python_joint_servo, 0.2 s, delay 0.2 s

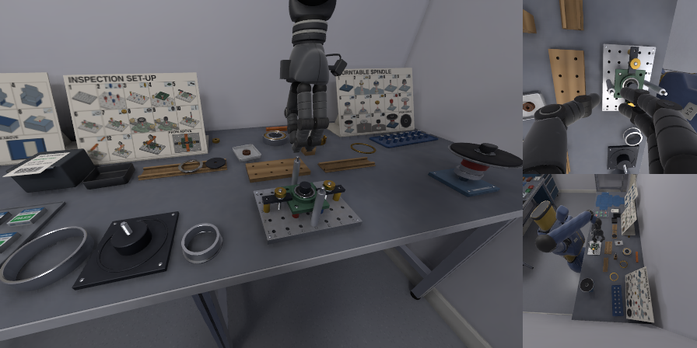R joints 154 31 -116 120 -73 57 -15, 514 -114 157, -10 0 -100, -98 -15 9, 32, tips 0 -28 176, 15 26 178, -15 26 178. Torso joints 282. Base. Head -3 34. Camera 141 -8 316, 83 -4 -56, -5 -100 0
arm.servo_j([2.696, 0.537, -2.024, 2.094, -1.279, 0.995, -0.256])
arm.gripper.move(0.032)
arm.move_thumb(0.000, -0.028, 0.176)
arm.move_index(0.015, 0.026, 0.178)
arm.move_middle(-0.015, 0.026, 0.178)
torso.move(0.282)
base.move(0.000, 0.000, 0.000)
head.move(-0.053, 0.594)

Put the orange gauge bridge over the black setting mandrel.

arm.servo_j([2.688, 0.531, -2.033, 2.062, -1.296, 0.996, -0.223])
arm.gripper.move(0.033)
arm.move_index(0.015, 0.027, 0.178)
